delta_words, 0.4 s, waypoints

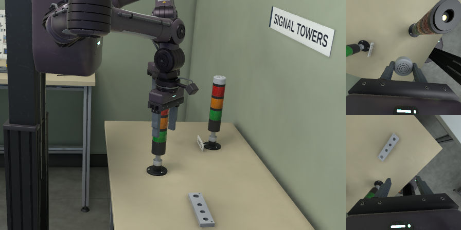R 15 507 1269, 0 100 0, -57 0 -82, 68. L 2 526 1659, 0 100 1, -87 0 -49, 49. Base. Camera 1538, 3 34 94, 100 -8 0

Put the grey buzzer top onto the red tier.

R right 0 L right 2 up 83 near 99 ccw 17 close 10
